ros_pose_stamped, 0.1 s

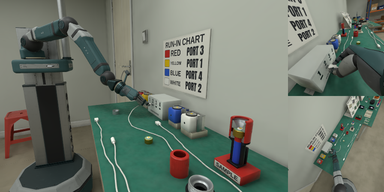R 549 596 861, -3 78 -63, 100 2 -3, 5, tips 16 31 124, 16 58 125, 7 45 62. Base. Camera 1272 363 1060, -94 28 -21, 29 96 -1
pose: {position: {x: 0.5492, y: 0.5958, z: 0.8612}, orientation: {x: -0.635, y: -0.640, z: -0.293, w: 0.317}}
gripper: {position: 0.0048}
thumb: {thumb_x: 0.0163, thumb_y: 0.0314, thumb_z: 0.1241}
index: {index_x: 0.0158, index_y: 0.0577, index_z: 0.1253}
middle: {middle_x: 0.0069, middle_y: 0.0447, middle_z: 0.0625}
base: {forward: 0.0000, left: 0.0000, turn_left: 0.000}

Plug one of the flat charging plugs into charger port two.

pose: {position: {x: 0.5495, y: 0.6027, z: 0.8615}, orientation: {x: -0.634, y: -0.641, z: -0.292, w: 0.317}}
gripper: {position: 0.0000}
thumb: {thumb_x: 0.0177, thumb_y: 0.0472, thumb_z: 0.1189}
index: {index_x: 0.0188, index_y: 0.0419, index_z: 0.1192}
middle: {middle_x: 0.0068, middle_y: 0.0455, middle_z: 0.0619}
